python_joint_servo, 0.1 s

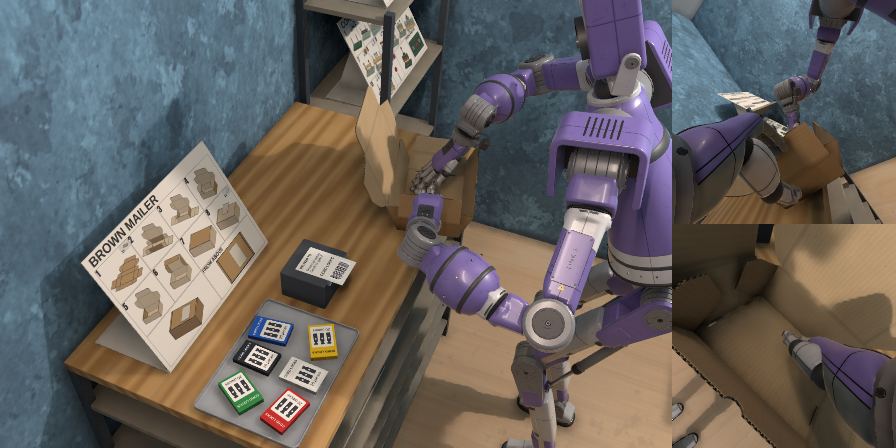R joints 78 38 -73 122 47 -86 53, 391 -58 845, -30 -12 -95, 86 39 -32, 30, tips 55 104 74, 27 144 97, 4 153 102, -18 145 97. L joints 18 54 5 115 119 -65 -69, 376 187 941, 13 -55 -83, -19 80 -57, 54, tips 15 -12 125, 21 -81 125, 4 -81 125, -13 -82 122. Torso joints 429. Base. Camera 67 1389 2067, 30 -66 -68, -91 -41 0
right.servo_j([1.360, 0.664, -1.274, 2.122, 0.817, -1.509, 0.919])
right.gripper.move(0.030)
right.move_thumb(0.055, 0.104, 0.074)
right.move_index(0.027, 0.144, 0.097)
right.move_middle(0.004, 0.153, 0.102)
right.move_ring(-0.018, 0.145, 0.097)
left.servo_j([0.312, 0.938, 0.081, 2.009, 2.077, -1.139, -1.199])
left.gripper.move(0.054)
left.move_thumb(0.015, -0.012, 0.125)
left.move_index(0.021, -0.081, 0.125)
left.move_middle(0.004, -0.081, 0.125)
left.move_ring(-0.013, -0.082, 0.122)
torso.move(0.429)
base.move(0.000, 0.000, 0.000)

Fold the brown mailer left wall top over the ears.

right.servo_j([1.365, 0.639, -1.283, 2.054, 0.894, -1.536, 0.887])
right.gripper.move(0.015)
right.move_index(0.026, 0.144, 0.097)
right.move_middle(0.005, 0.131, 0.121)
right.move_ring(-0.018, 0.146, 0.097)
left.servo_j([0.393, 0.940, -0.004, 2.051, 2.012, -1.090, -1.112])
left.move_middle(0.004, -0.082, 0.125)
